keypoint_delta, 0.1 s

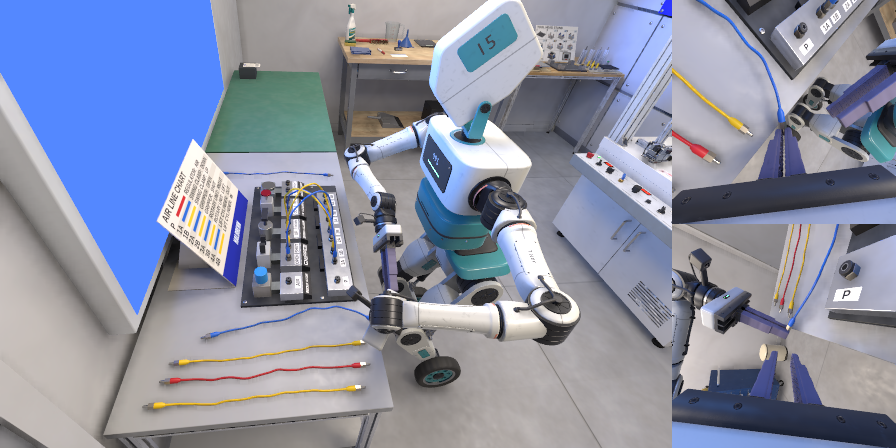R 196 745 600, 7 49 -87, -14 87 48, 24. L 167 786 506, 14 88 46, 47 -47 75, 4. Base. Camera 816, 4 65 76, 100 -6 0

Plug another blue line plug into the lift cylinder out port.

R500513477499500499499500499 L537513477483487521482484533 B500500500
